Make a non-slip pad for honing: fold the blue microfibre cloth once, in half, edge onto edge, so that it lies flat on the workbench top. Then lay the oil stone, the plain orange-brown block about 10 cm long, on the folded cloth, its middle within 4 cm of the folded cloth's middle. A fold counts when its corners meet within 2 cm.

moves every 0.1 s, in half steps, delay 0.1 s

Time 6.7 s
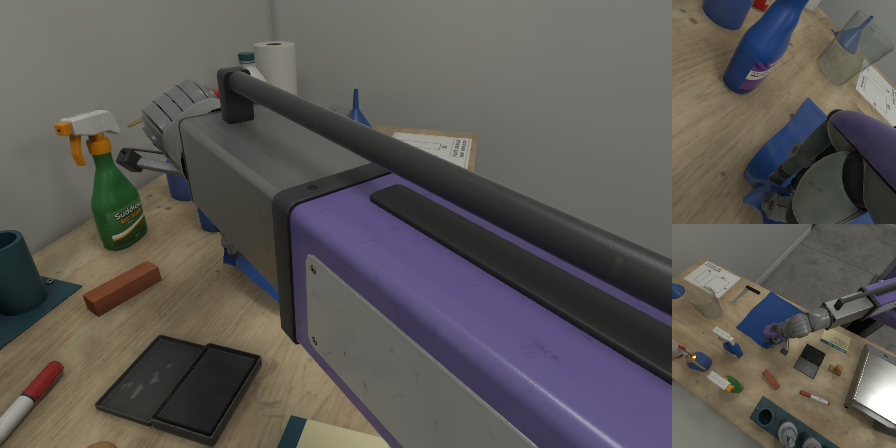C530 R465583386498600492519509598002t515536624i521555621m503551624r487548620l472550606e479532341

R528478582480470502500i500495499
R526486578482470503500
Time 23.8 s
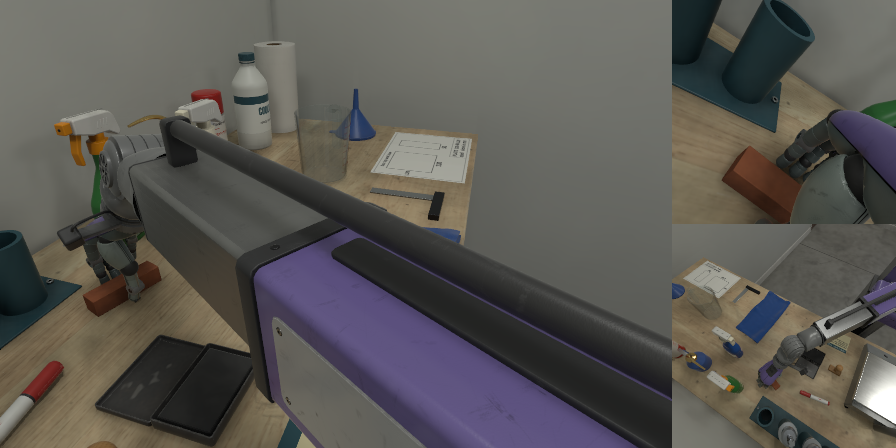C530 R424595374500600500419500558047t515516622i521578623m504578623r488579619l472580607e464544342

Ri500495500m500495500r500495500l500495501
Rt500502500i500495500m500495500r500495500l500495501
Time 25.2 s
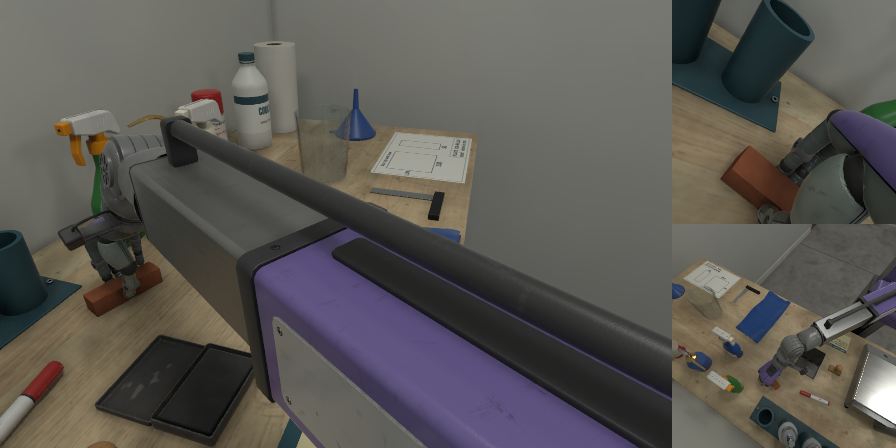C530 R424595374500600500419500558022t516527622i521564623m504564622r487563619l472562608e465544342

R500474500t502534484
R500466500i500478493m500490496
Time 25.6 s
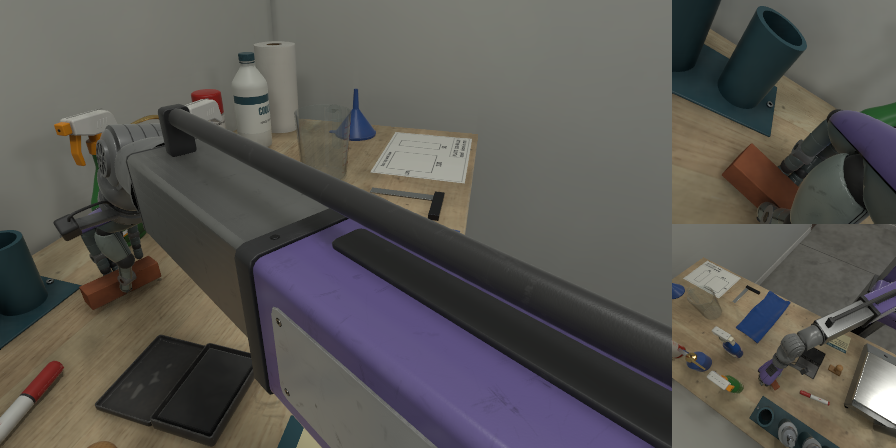C530 R424591374500600500419500558022t517528622i520565623m504564623r488562619l472561608e464540342

R502464498
R500480498
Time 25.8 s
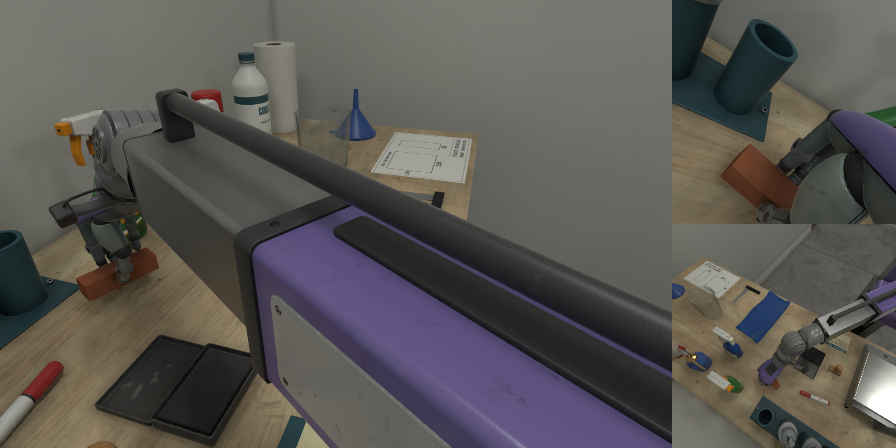C530 R424587374500600500419500558022t517527622i522565623m504564623r488563619l472561608e465537342

hold
hold
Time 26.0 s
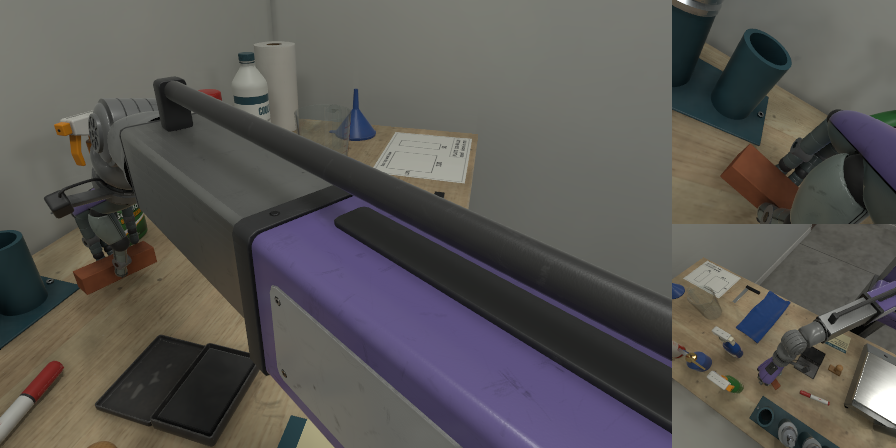C530 R424585374500600500419500558022t517527622i522565623m504564623r488563619l472561608e465535342

hold
R527484510500512500500
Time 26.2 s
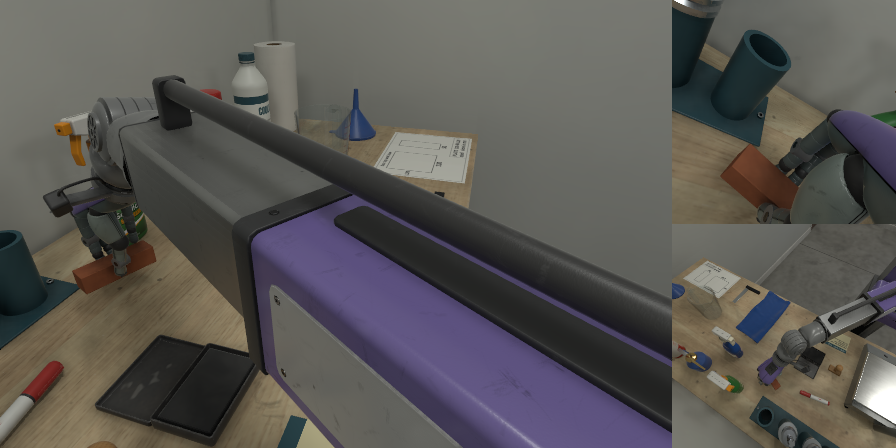C530 R424585374500600500419500558022t517527622i522565623m504564623r488563619l472561608e464535342

R553472520500526500500t500533484
R576468528500536502500
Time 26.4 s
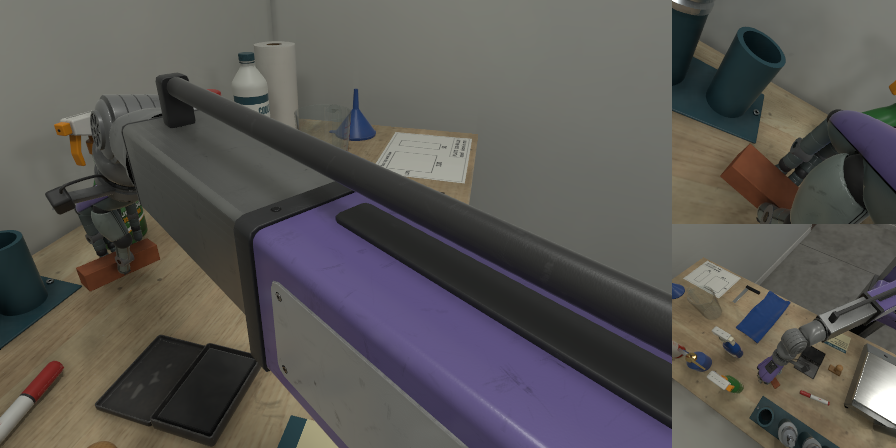C530 R426584376501600500422500562022t517527622i522565623m504564623r488563619l472561608e465534342

R586476533500538500500
R591482537502540500500
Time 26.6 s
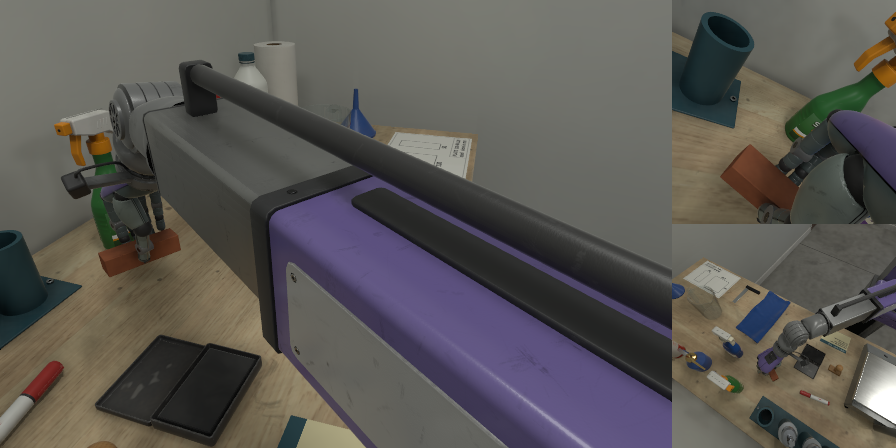C530 R434581378500600500430500572022t517527622i522564623m504564623r488563620l472561608e470532341

R593484537502542500500
R591486537500540500500
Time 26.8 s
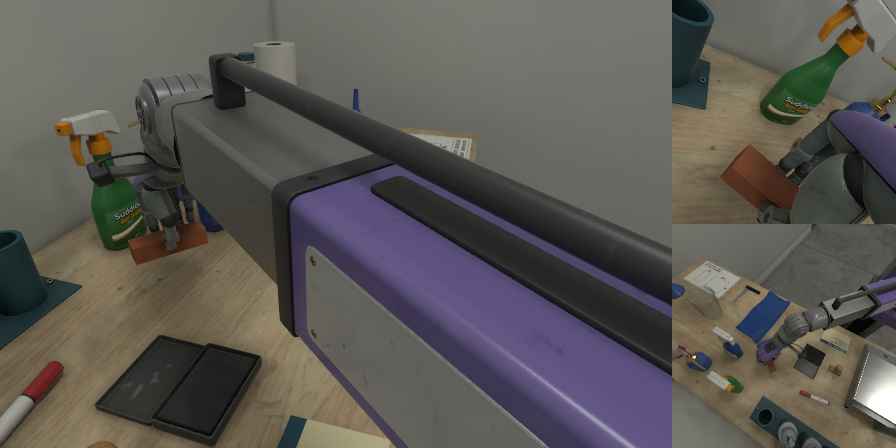C530 R443579382499600500441500580022t517527622i522564623m504564623r488563620l472561608e476531342

R591488539500540498500
R593490541500540498500
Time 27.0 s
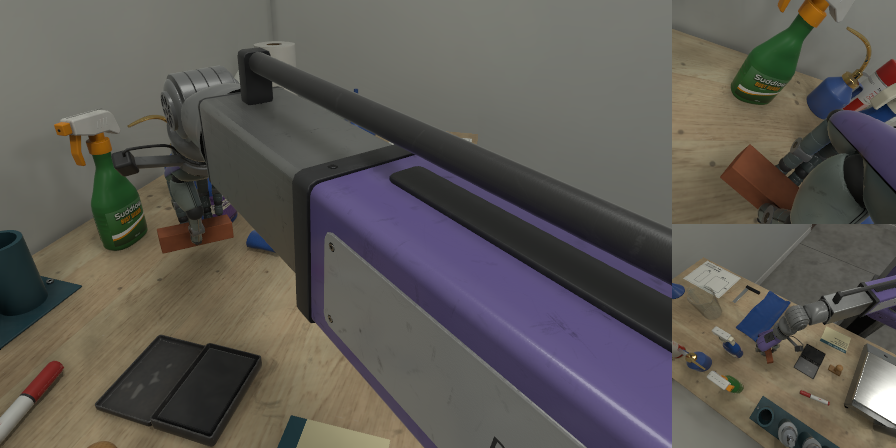C530 R451578386499600500452500588022t517527622i522564623m504564623r488563620l472561608e481530342

R593490541500542498500
R591492541500542498500
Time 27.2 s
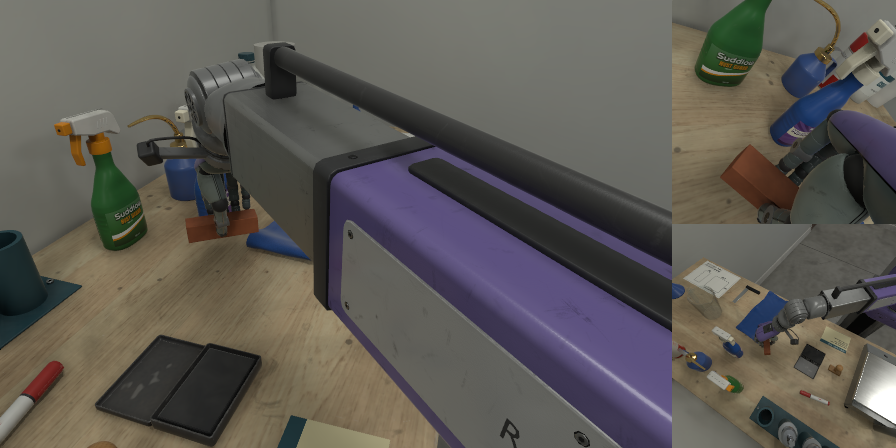C530 R461578390499600500464500593022t517527622i522564623m504564623r488563620l472561608e486529344

R585492541502540498500
R581494538502540498500
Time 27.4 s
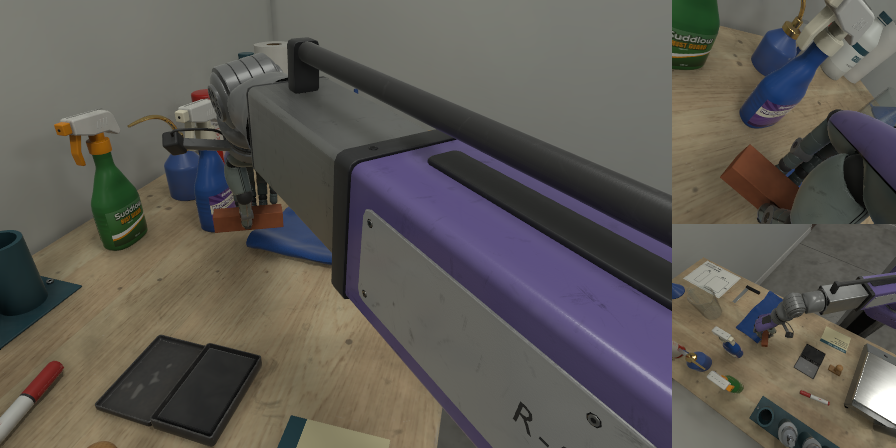C530 R469577394500600500478500598022t517527622i522564623m504564623r488563620l472561608e491529346

R579496536500540500500
R582498534500542500500
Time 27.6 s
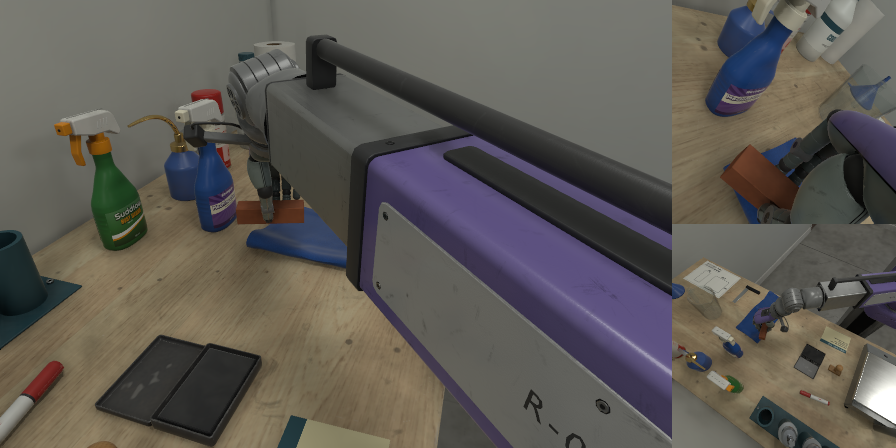C530 R477577398500600500491500600022t517527622i522564623m504564623r488563620l472561608e494528348

R584502531500542498500
R588510527500540498500
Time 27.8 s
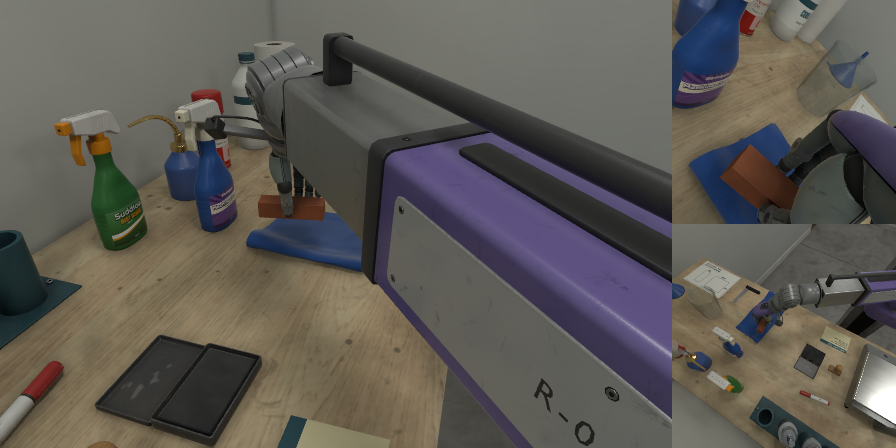C530 R485577402499600500505500600022t517527622i522564623m504564623r488563620l472561608e498528350

R590518523500540498500
R585530517500534500500
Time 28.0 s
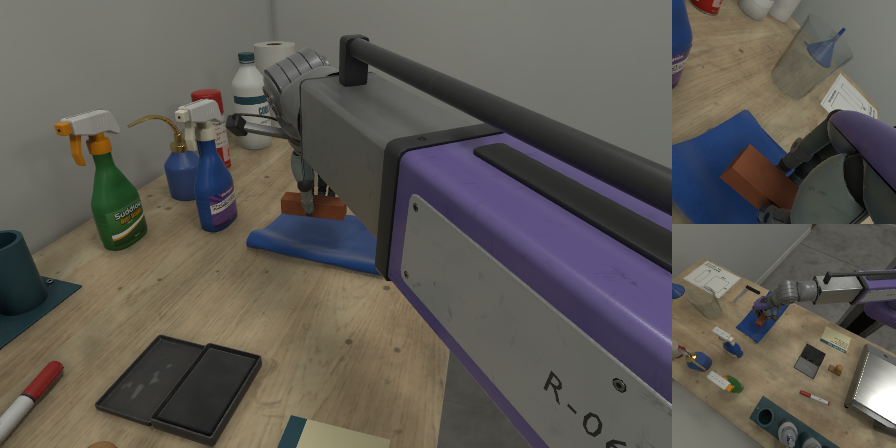C530 R493578404499600500518500598022t517527622i522564623m504564623r488563620l472561608e501529353

R573542512500528498500
R552550506500518498500
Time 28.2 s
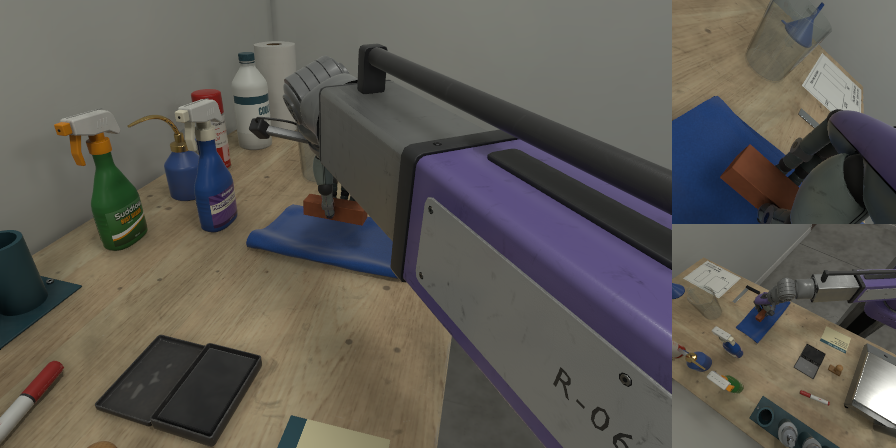C530 R501581406499600500529500596022t517527622i522564623m504564623r488563620l472561608e506531355

R532550502500510498500t499533485l501500500
R516542499
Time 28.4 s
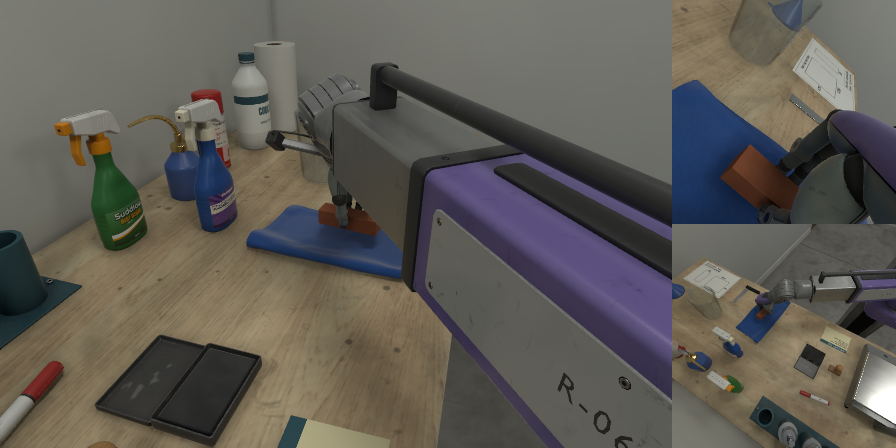C530 R506587407500600500535500594022t516527622i522564623m504564623r488563620l472561608e509535356

R508534499t499526490i498484496m500492497r500496499
R502518500t500509497i499495499m500497499r500498500
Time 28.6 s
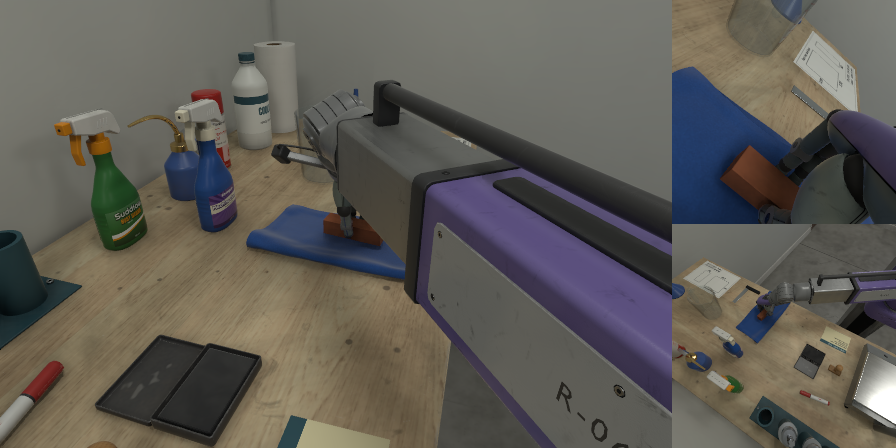C530 R507591407500600500535500594022t516527622i522564623m504564623r488563620l473561608e510539356

R500506500t501500500i501500500m500501500r500500499l499500500
Rt501500500i501501500r500501500l499501500
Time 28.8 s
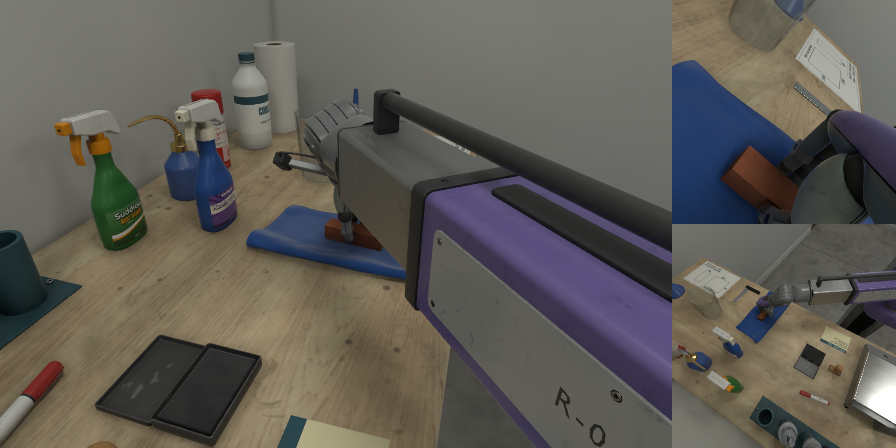C530 R508593407500600500535500594023t516526622i521565623m504564623r488563620l473561608e510542356

Rt501500500i501501500m500501500
Ri500501500m500501500r500502500l500502500
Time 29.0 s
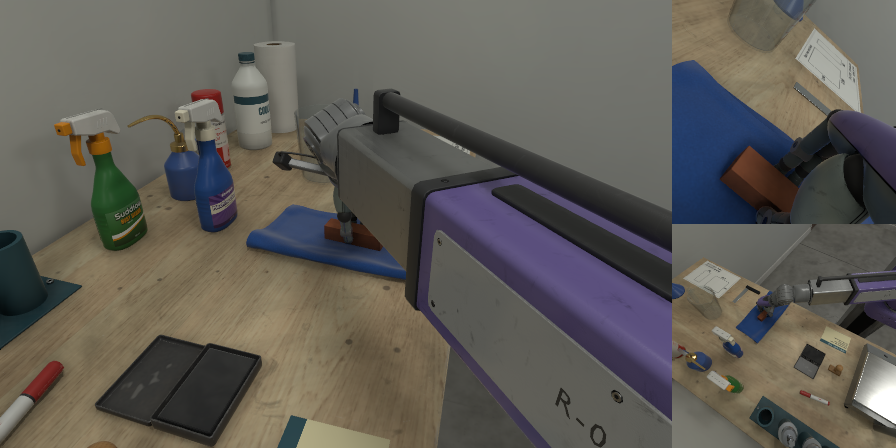C530 R508593407500600500535500594026t516524622i522566623m504565623r488564619l472561608e510542356

Rt500498499i500503500m500503500r500503500l500504500
Rt499495499i500507500m500507500r500508500l500508500
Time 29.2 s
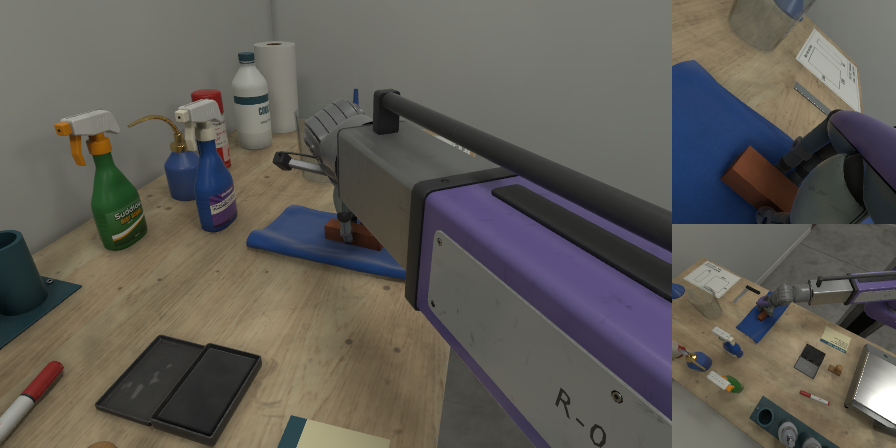C530 R508593407500600500535500594027t517524622i522567623m504566623r488565620l472563608e510542356

Rt499493500i499509500m500510500r500510500l499513500
Ri499508500m500509500r500510500l500511499
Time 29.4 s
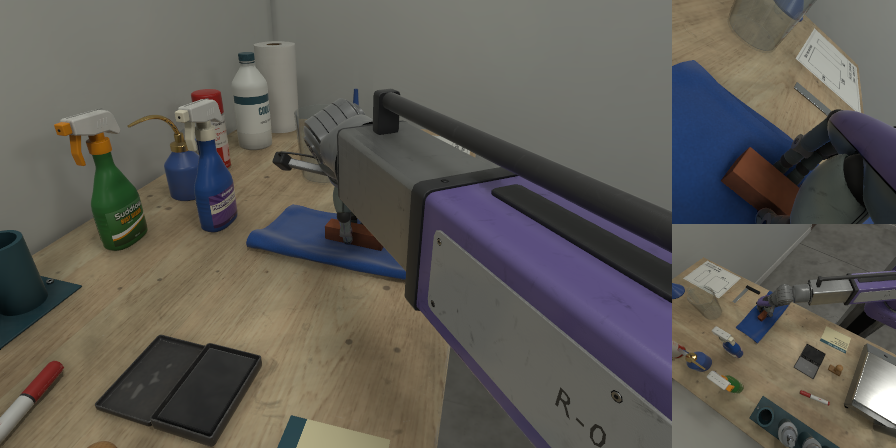C530 R508593407500600500535500594034t516522621i522571623m504570623r488570620l472567608e510542356

Rm500505500l501509499
Rt499499500l501505499
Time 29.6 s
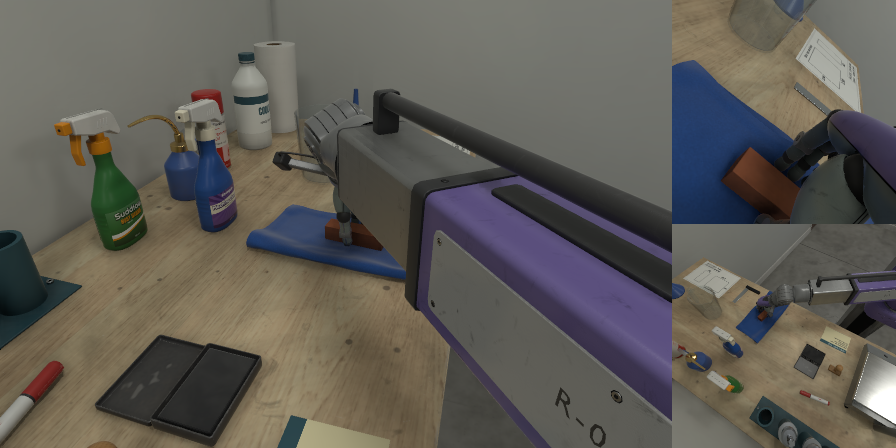C530 R508593407500600500535500594043t516518622i521576623m504576623r488576620l472575608e510542356

hold
hold
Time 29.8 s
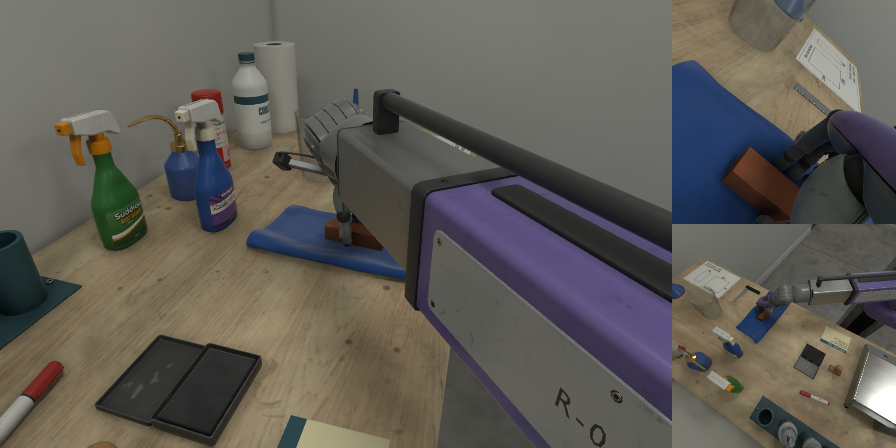C530 R508593407500600500535500594044t515518622i521577623m504577623r488578620l472579607e510542356

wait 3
R500498498
hold
R498498498
hold
hold
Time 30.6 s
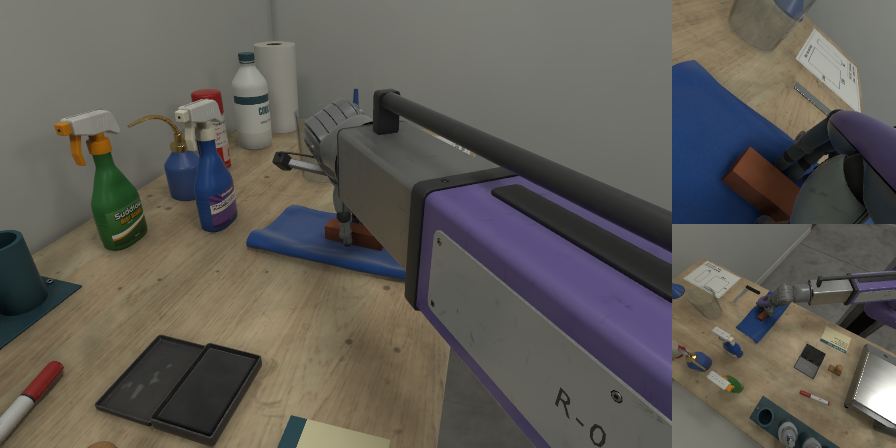C530 R507593407500600500535500594044t515518622i521577623m504577623r488578620l472579607e510542356

hold
R500478498t500498500i500503500m500503500r500503500l500503499
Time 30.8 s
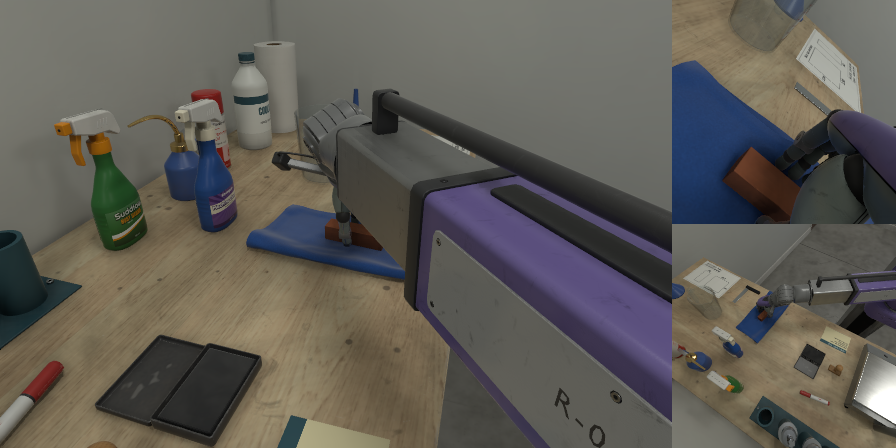C530 R507593407500600500535500594044t515518622i521577623m504577623r488578620l472579607e510542356

R500454496
R500426494t500498500
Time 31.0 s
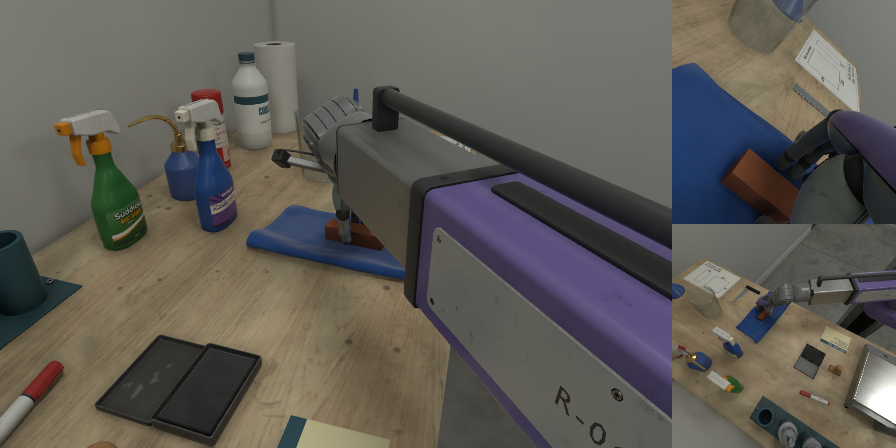C530 R507590407500600500535500594046t515517622i521578623m504578623r488579620l472581607e510541356

R499410490
R497400486
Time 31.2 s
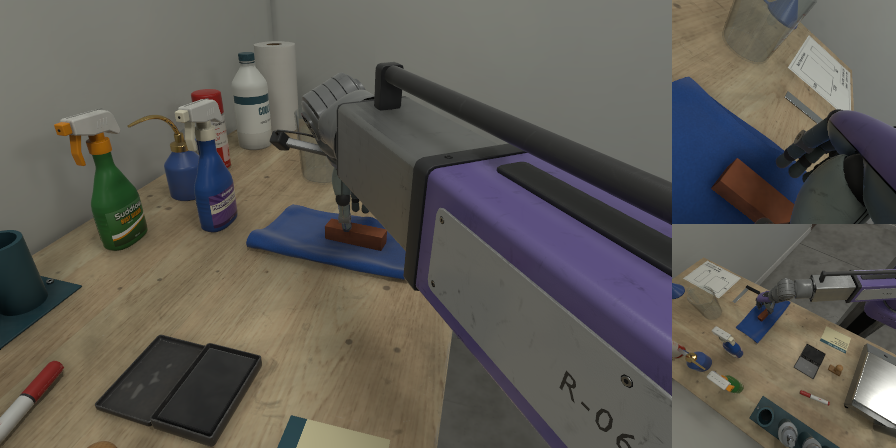C530 R507583406500600500535500594049t515516622i521580623m504580623r488580620l472582606e510535355

R495398482
R496406480
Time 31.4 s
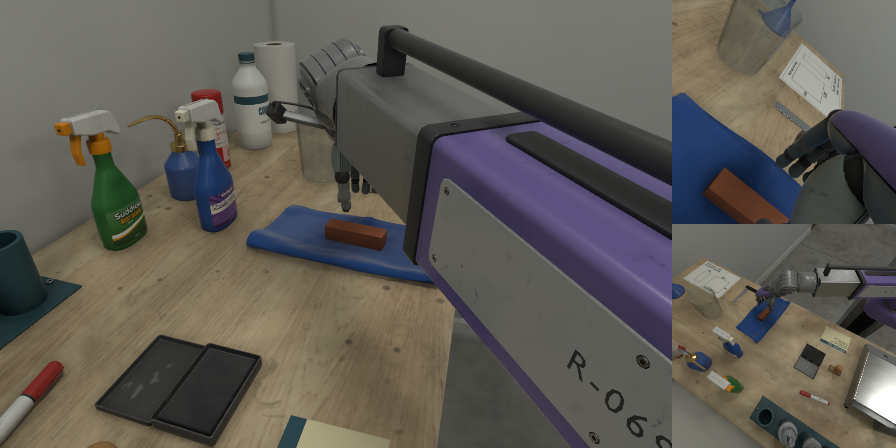C530 R507573405500600500535500594049t515516622i521580623m504580623r488580620l472582606e510527354

R495422482
R497454488
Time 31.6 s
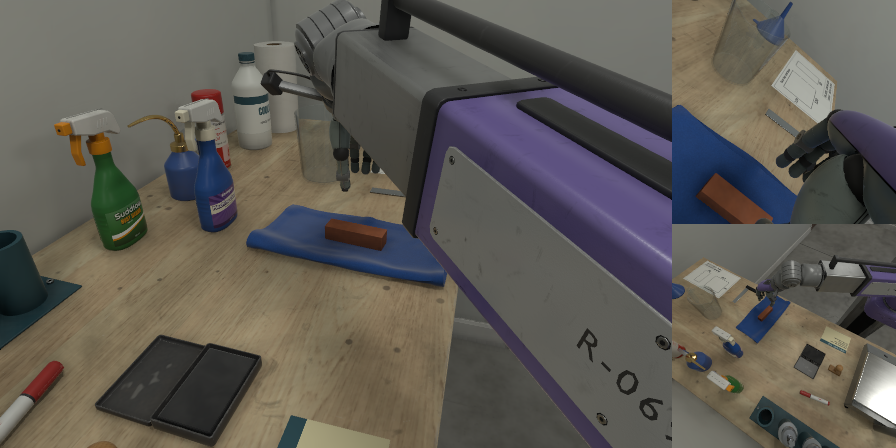C530 R507564403500600500535500594049t515516622i521580623m504580623r488580620l472582606e509519353

hold
hold
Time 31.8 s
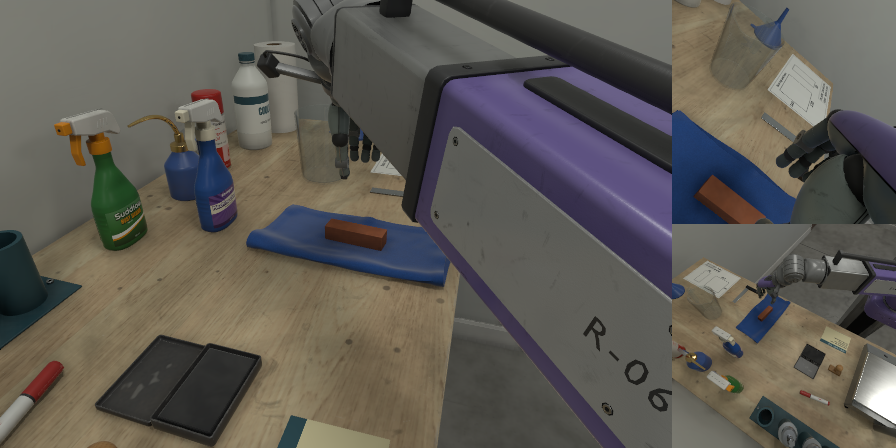C530 R506560402500600500535500594049t515516622i521580623m504580623r488580620l472582606e509515352

hold
R500498498
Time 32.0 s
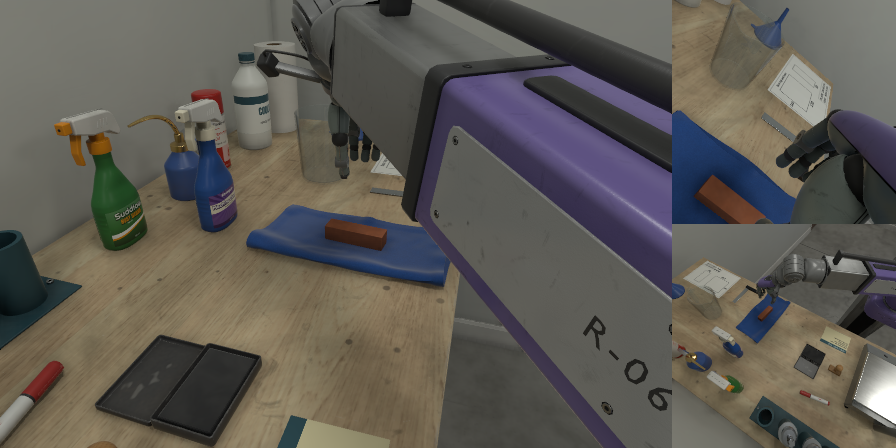C530 R506560402500600500535500594049t515516622i521580623m504580623r488580620l472582606e509514351

hold
hold
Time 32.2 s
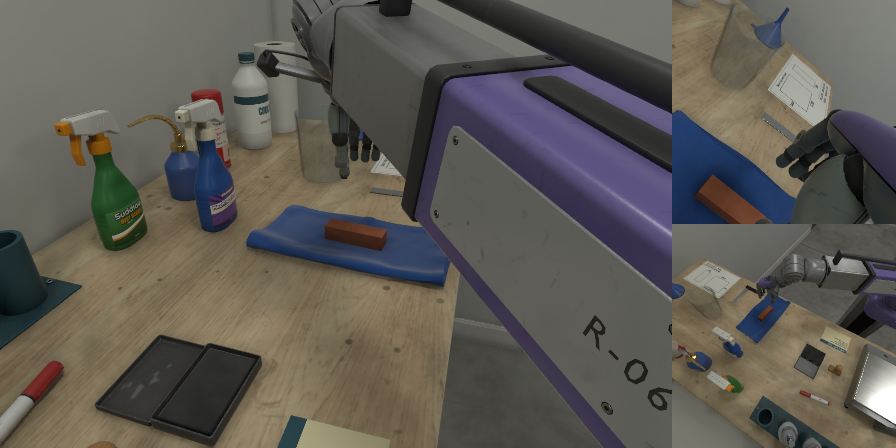C530 R506560402500600500535500594049t515516622i521580623m504580623r488580620l472582606e509514352

hold
hold
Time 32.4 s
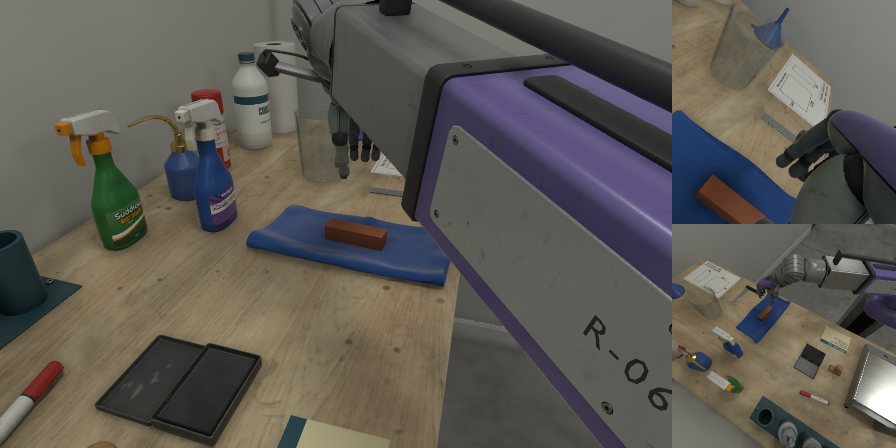C530 R506560402500600500535500594049t515516622i521580623m504580623r488580620l472582606e509514351

hold
hold
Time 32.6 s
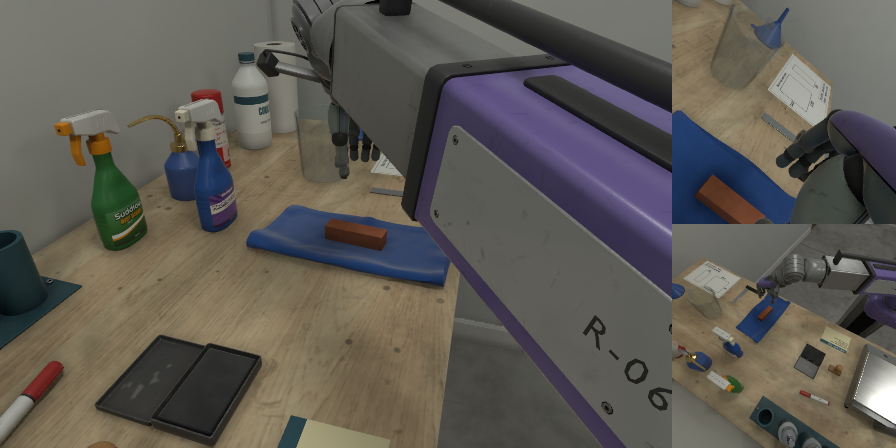C530 R506560402500600500535500594049t515516622i521580623m504580623r488580620l472582606e509514351

done
